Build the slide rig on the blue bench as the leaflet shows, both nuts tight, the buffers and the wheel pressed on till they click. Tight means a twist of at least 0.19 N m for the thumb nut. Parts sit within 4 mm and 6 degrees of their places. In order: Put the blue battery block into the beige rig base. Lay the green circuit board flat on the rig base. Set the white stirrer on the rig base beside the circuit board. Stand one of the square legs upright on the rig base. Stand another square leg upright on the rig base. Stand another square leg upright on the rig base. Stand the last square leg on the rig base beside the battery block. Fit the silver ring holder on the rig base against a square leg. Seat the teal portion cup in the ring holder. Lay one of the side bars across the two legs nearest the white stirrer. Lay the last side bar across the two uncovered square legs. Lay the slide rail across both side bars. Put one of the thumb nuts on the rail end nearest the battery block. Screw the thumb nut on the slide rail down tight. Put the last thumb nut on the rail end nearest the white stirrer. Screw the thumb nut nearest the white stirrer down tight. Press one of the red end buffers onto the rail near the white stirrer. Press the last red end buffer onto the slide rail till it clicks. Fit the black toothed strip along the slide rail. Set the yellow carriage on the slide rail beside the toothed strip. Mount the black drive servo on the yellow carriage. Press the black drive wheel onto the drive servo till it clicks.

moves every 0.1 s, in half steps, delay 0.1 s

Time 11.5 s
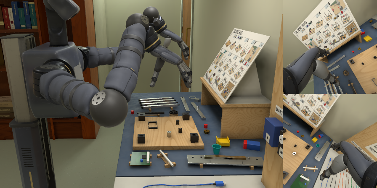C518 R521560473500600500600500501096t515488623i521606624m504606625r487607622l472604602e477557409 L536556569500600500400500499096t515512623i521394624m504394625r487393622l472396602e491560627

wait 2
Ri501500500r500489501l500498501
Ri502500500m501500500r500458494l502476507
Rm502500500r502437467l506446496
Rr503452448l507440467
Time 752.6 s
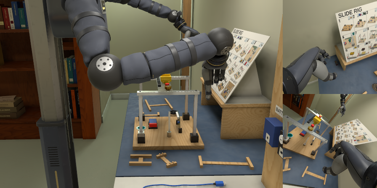C518 R552566468503599513516486598037t515510624i515582625m506543574r490540566l478539560e475537419 L572555639500591458400500500037t515489624i515418625m506457574r490460566l479461560e474483662

R499498499 L500508500e500508500
L500512500e500514500
Re506510497 L500514500e500516500
Re506514497 L500520500e500520500
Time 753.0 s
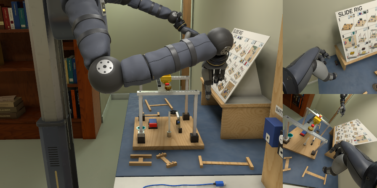C518 R552566468503599513516486598037t515510624i515582625m506543574r490540566l478539560e476540419 L572557639500591458400500500037t515489624i515418625m506457574r490460566l479461560e475485662

Re508516497 L500524500e500524500
Re510520496 L500526500e500526500
Re511522494 L500530500e500530500
R500498500e511524494 L500532500e500534500
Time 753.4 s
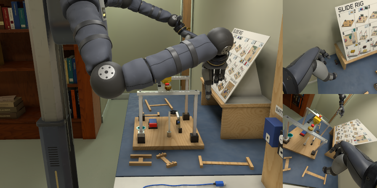C518 R552566467503599513516486598037t515510624i515582625m506543574r490540566l478539560e477544418 L572563639500591458400500500037t515489624i515418625m506457574r490460566l479461560e475491662

Re513524496 L500534500e500536500
Re513526496 L500536500e500538500
Re515528496 L499540501e500540500
Re515528496 L499542499e500542500
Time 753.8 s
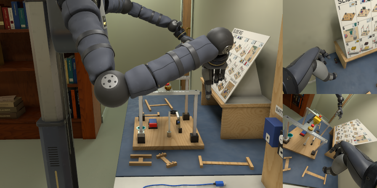C518 R552566468503599513516486598037t515510624i515582625m506543574r490540566l478539560e480550417 L572571639500591458400500500037t515489624i515418625m506457574r490460566l479461560e475499662

Re515528496 L500542500e500542500
Re517528497 L500542500e500542500
Re517528497 L500544500e500542500
Re517526497 L500544500e500542500
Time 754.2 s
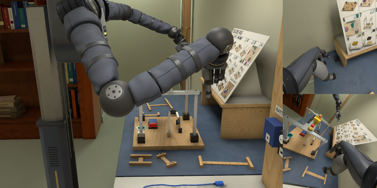C518 R552566467503599513516486598037t515510624i515582625m506543574r490540566l478539560e483556416 L572580639500591458400500500037t515489624i515418625m506457574r490460566l479461560e475509662

Re517526497 L500544500e501542499
Re518526498 L500544500e500542500
Re518526498 L500544500e500544500
R500500500e518524498 L500544500e500542500
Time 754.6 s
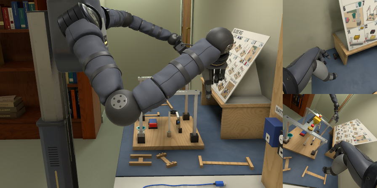C518 R552566467503599513516486598037t515510624i515582625m506543574r490540566l478539560e487562416 L572590639500591458400500500037t515489624i515418625m506457574r490460566l479461560e475518662

Re518524498 L500540500e500540500
Re520524500 L500538500e499540501
Re520524500 L499536499e499540501
Re520522500 L499534499e497538500
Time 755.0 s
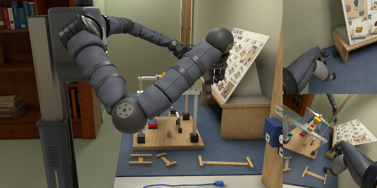C518 R552566468503599513516486598037t515510624i515582625m506543574r490540566l478539560e491568415 L572599639500591458400500500037t515489624i515418625m506457574r490460566l479461560e475527662

Re520522500 L499530501e497536500
Re516518501 L499528501e499532501
R500502500e513514501 L500524500e500526500
Re510510501 L500522500e501522499
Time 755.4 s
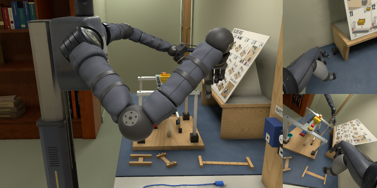C518 R552566467503599513516486598037t515510624i515582625m506543574r490540566l478539560e494572416 L572606639500591458400500500037t515489624i515418625m506457574r490460566l479461560e474534662

Re508510500 L500518500e501518499
R500500500500498500500 L499514499e500514500
L500510497e500510500
L500508500
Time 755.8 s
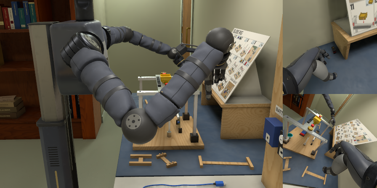C518 R552566467503599513516486598037t515510624i515582625m506543574r490540566l478539560e496573416 L572609639500591458400500500037t515489624i515418625m506457574r490460566l479461560e474537662

hold
L500500500
hold
hold
L508502500
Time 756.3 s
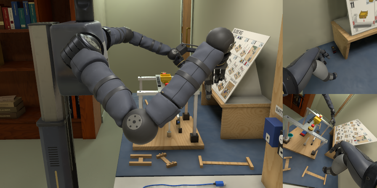C518 R552566468503599513516486598037t515510624i515582625m506543574r490540566l478539560e496573416 L572610639500591458400500500037t515489624i515418625m506457574r490460566l479461560e475537662

L521504501
L534508500
L542512497
L547510495
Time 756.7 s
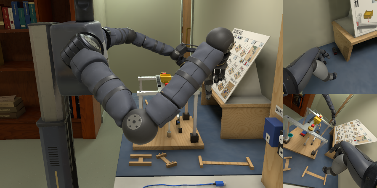C518 R552566468503599513516486598037t515510624i515582625m506543574r490540566l478539560e496573416 L579612639500591458400500500037t515489624i515418625m506457574r490460566l479461560e481539659

L547510495
L547508498
L548508499
L547510495
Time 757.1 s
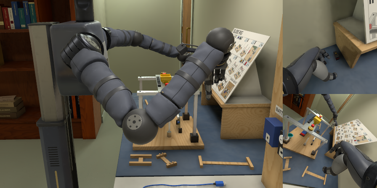C518 R552566468503599513516486598037t515510624i515582625m506543574r490540566l478539560e496573416 L589613639500591458400500500037t515489624i515418625m506457574r490460566l479461560e492543653

L544514489t500499500
L539516482
L534522480i500501500
L529520481
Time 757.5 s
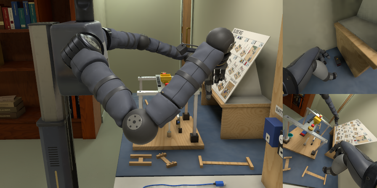C518 R552566468503599513516486598037t515510624i515582625m506543574r490540566l478539560e496573416 L598617635500591458400500500037t515489624i515418625m506457574r490460566l479461560e501548646

L524520484
L517514488
L511510491
hold
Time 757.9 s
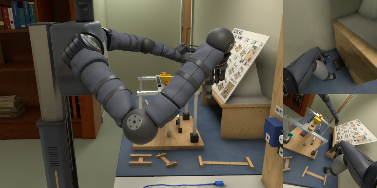C518 R552566467503599513516486598037t515510624i515582625m506543574r490540566l478539560e496573416 L602621633500591458400500500036t515489624i515418625m506457574r490460566l479461560e505551641

hold
L500500500
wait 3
L501502499
L501506496i500501500
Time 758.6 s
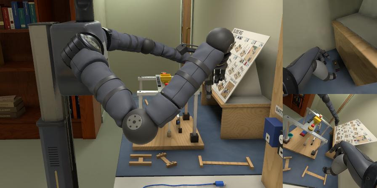C518 R552566468503599513516486598037t515510624i515582625m506543574r490540566l478539560e496573416 L603621632500591458400500500036t515489624i515418625m506457574r490460566l479461560e505551641

L501512493t500495500i500505500m500500499r500500499l500500499
L501514493t500499500i500501500m501500500r499500500l501500500
L501516493m500500501r500500501l501500500
L500516492t500501500m500500501r500500501l500500501
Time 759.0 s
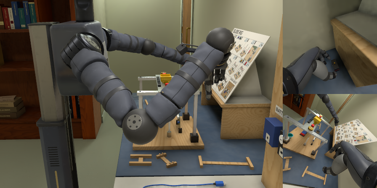C518 R552566468503599513516486598037t515510624i515582625m506543574r490540566l478539560e496573416 L603623631500591458400500500033t515486625i515421625m507457574r490460566l479461559e506553639

L500514492
L500510494
L500508497
L501506499
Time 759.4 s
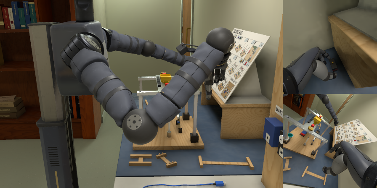C518 R552566468503599513516486598037t515510624i515582625m506543574r490540566l478539560e496573416 L603626629500591458400500500034t515487625i515420625m506457575r490460567l479461560e506555638

hold
hold
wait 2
L499502499
hold
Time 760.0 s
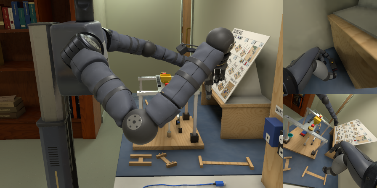C518 R552566468503599513516486598037t515510624i515582625m506543574r490540566l478539560e496573416 L603627629500591458400500500034t515487625i515420625m506457575r490460567l479461560e507555638

L500500500
Lt500496500i500504500
Lt500495500i500505500
Lt500495500i500505500
Lt500495500i500505500
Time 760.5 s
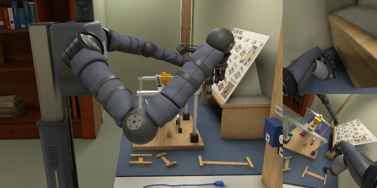C518 R552566468503599513516486598037t515510624i515582625m506543574r490540566l478539560e496573416 L603627629500591458400500500028t515483625i515424625m506457575r490460567l479461560e507555638

Lt500496500i500505500
Lt500496500i500505500
Lt500499500i500502500
Lt500493498i500507498m500500498r500500498l500500499
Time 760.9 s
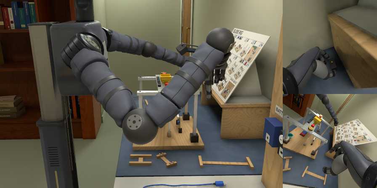C518 R552566468503599513516486598037t515510624i515582625m506543574r490540566l478539560e496573416 L603627629500591458400500500023t515480625i515428626m506457575r490460567l479461560e507555638

Lt501486497i502514497m500500497r500500497l501500497
Lt501482496i502517496m500500497r500500497
Lm500500497r500500497l501499497
Li502517496m500500497r500500497
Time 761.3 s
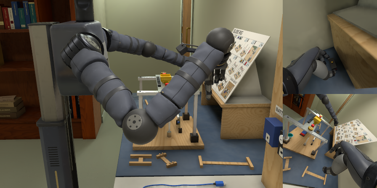C518 R552566468503599513516486598037t515510624i515582625m506543574r490540566l478539560e496573416 L603627629500591458400500500021t515479624i515429625m506457571r490460563l479461557e507555638

Lt502482496m500500497r500500497l500500498
Lm500500497r500500497l500500498
hold
L499498501m500500497r500499497l500499498
L499490504
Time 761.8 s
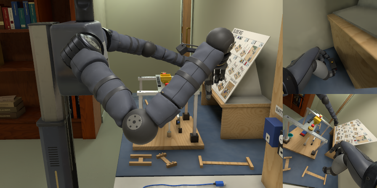C518 R552566468503599513516486598037t515510624i515582625m506543574r490540566l478539560e496573416 L603627629500591458400500500021t515479624i516429625m506456567r490460559l479460554e507555638

L499480510m500500497r500499498l500499498
L490472516
L480468520
L472468523m500499499r499499499l500499499
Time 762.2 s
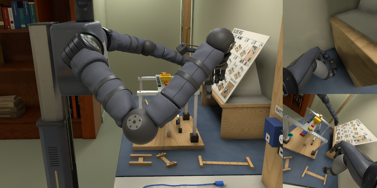C518 R552566467503599513516486598037t515510624i515582625m506543574r490540566l478539560e496573416 L602623632500591458400500500021t515479624i516429625m506456564r490459557l478459552e504551642

L466472523
L466472523
L465474522
L461476518
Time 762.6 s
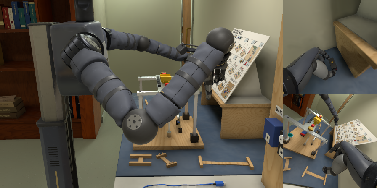C518 R552566468503599513516486598037t515510624i515582625m506543574r490540566l478539560e496573416 L595616637500591458400500500021t515479624i516429625m506455563r490458556l478458551e495547650

L459478510
L456484502e458474529
L450488494
L450490488
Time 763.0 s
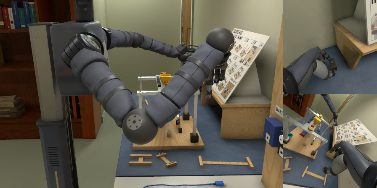C518 R552566468503599513516486598037t515510624i515582625m506543574r490540566l478539560e496573416 L586613638500591458400500500021t515479624i516429625m506455563r490458556l478458551e485541657

L452490487
L453490488
L453492491
L459492494
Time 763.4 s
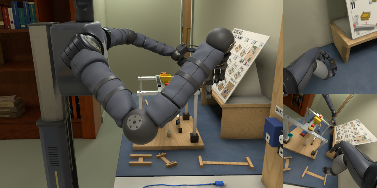C518 R552566468503599513516486598037t515510624i515582625m506543574r490540566l478539560e496573416 L575611636500591458400500500021t515479624i516429625m506455563r490458556l478458551e475539662

L466492495
L474494495
L484496496
L493496499
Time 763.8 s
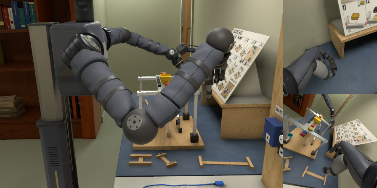C518 R552566468503599513516486598037t515510624i515582625m506543574r490540566l478539560e496573416 L568609634500591458400500500021t515479624i516429625m506455563r490458556l478458551e470538663

L497498500
hold
hold
hold
R499502499 L500496500e503492500
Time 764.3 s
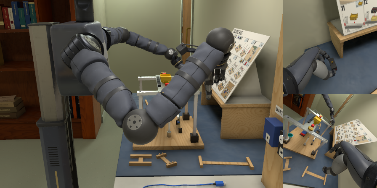C518 R552566468503599513516486598037t515510624i515582625m506543574r490540566l478539560e496573416 L568609634500591458400500500021t515479624i516429625m506455563r490458556l478458551e469538664

L500492500e503488500
Re494494500 L500486500e500486500
Re492492500 L499484499e500484500
Re489490500 L500480500e500480500
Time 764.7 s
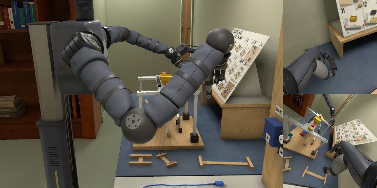C518 R552566467503599513516486598037t515510624i515582625m506543574r490540566l478539560e495572416 L568606634500591458400500500021t515479624i516429625m506455563r490458556l478458551e470534664

Re489488500 L500478500e500478500
Re487486499 L500474500e500474500
Re486484500 L500470500e500470500
Re484482499 L500466500e500466500
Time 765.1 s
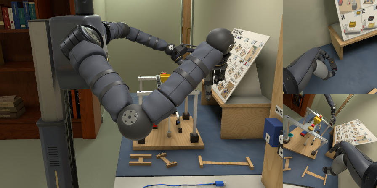C518 R552566467503599513516486598037t515510624i515582625m506543574r490540566l478539560e492569416 L568601634500591458400500500021t515479624i516429625m506455563r490458556l478458551e470529663

Re483480500 L499466499e500464500
Re483478500 L499462499e500462500
Re482478502 L500460500e500460500
R500502500e482476502 L500458500t503483496r500499499e500460500
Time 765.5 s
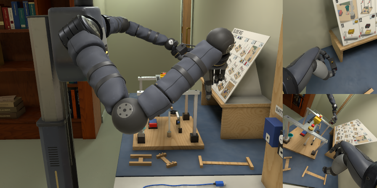C518 R552566467503599513516486598037t515510624i515582625m506543574r490540566l478539560e488564416 L568592634500591458400500500021t515479624i516429625m506455563r490458556l478458551e470520664

Re482474502 L500458500e500458500
Re482474502 L500456500e500458500
Re483474503 L500454500e499458501
Re483474503 L500454500e497458500
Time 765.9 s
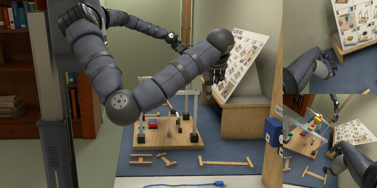C518 R552566467503599513516486598037t515510624i515582625m506543574r490540566l478539560e485559416 L568583634500591458400500500021t517479624i516429625m506455563r490457556l478458551e469511664

Re483474503 L500454500e499458501
Re485474504 L500454500e499458501
Re485472504 L499456499e499458501
Re485470504 L499456499e500456500
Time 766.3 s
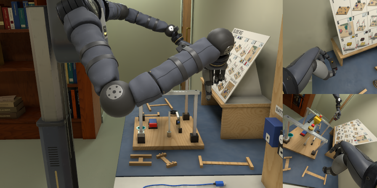C518 R552566468502599513516486598037t515510624i515582625m506543574r490540566l478539560e481553417 L568573634500591458400500500021t517479624i516429625m506455563r490457556l478458551e469502664

Re485470504 L500458500e500456500
Re486470506 L500460500e500458500
Re486470506 L500462500e501458499
Re489470506 L500464500e503458500
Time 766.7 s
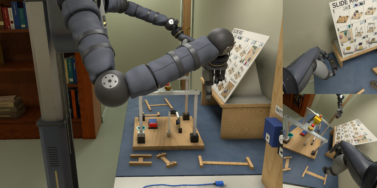C518 R552566467503599513516486598037t515510624i515582625m506543574r490540566l478539560e478546418 L568564634500591458400500500021t517479624i516429625m506455563r490457556l478458551e469493664

Re489472506 L500468500e503462500
Re490476504 L500470500e500468500
R500498500e493480504 L500472500t500483496e500474500
Re494484503 L500476500e500478500
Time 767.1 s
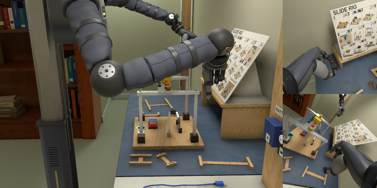C518 R552566468503599513516486598037t515510624i515582625m506543574r490540566l478539560e477541419 L568558634500591458400500500021t517479624i516429625m506455563r490457556l478458551e470487663

Re494486503 L500480500e500480500
L500484500e500484500
R500498500 L500488500e500488500
L500492500e497492500
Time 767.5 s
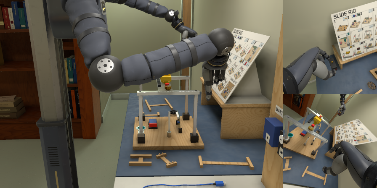C518 R552566467503599513516486598037t515510624i515582625m506543574r490540566l478539560e476538420 L568554634500591458400500500021t516478624i516429625m506455563r490457556l478458551e470482663

L500494500
hold
hold
L496498487503502497500
L493496476507506493500
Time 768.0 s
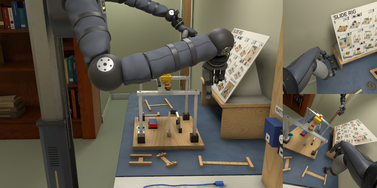C518 R552566468503599513516486598037t515510624i515582625m506543574r490540566l478539560e476538420 L568553634500591458400500500021t516478624i516429625m506455563r490457556l478458551e469481664

R499498499 L490492462511510489500
L487492451514514486500
L485492446514516486500
L487494448514516486500
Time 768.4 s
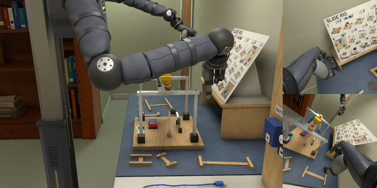C518 R552566468503599513516486598037t515510624i515582625m506543574r490540566l478539560e476537420 L566553627505594465401507507021t515478624i516429625m506455563r490457556l478458551e468481664

L488496449515516484500
L487496448515516484500
L487496448514516486500
L487494448513516484500
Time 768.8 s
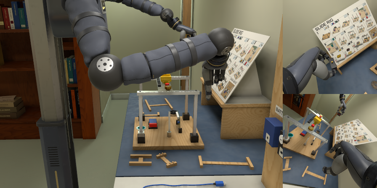C518 R552566467503599513516486598037t515510624i515582625m506543574r490540566l478539560e476537420 L563552615513596476404518522021t515478624i516429625m506455563r490457556l478458551e467481664

L485496449514516483500
L484498451515516484500
L484498451515516484500
L485496449515516484500
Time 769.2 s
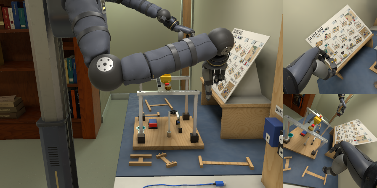C518 R552566467503599513516486598037t515510624i515582625m506543574r490540566l478539560e476537420 L560551604522596485410526536021t516478624i516429625m506455563r490457556l478458551e468482664

L485496449515516484500e515506496
L487496451515514484500
L488498449515516484500
L487500451514516486500
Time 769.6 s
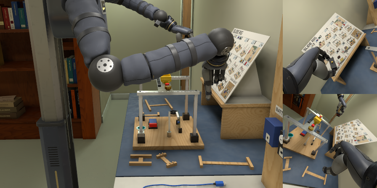C518 R552566467503599513516486598037t515510624i515582625m506543574r490540566l478539560e476538420 L558550593532594493419531549021t516478624i516429625m506455563r490457556l478458551e471484663

L482500455514516486500
L478500456515516484500
L480500455515516484500
L481500451515514484500
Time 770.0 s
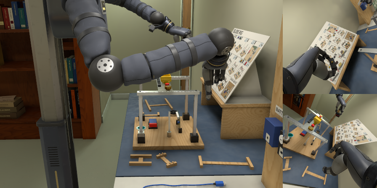C518 R552566467503599513516486598037t515510624i515582625m506543574r490540566l478539560e476538420 L554550583542591499429533562021t516478624i516429625m506455563r490457556l478458551e475488661

L481500451515514484500
L480502452514516486500
L478502456514516486500
L477502458515516484500
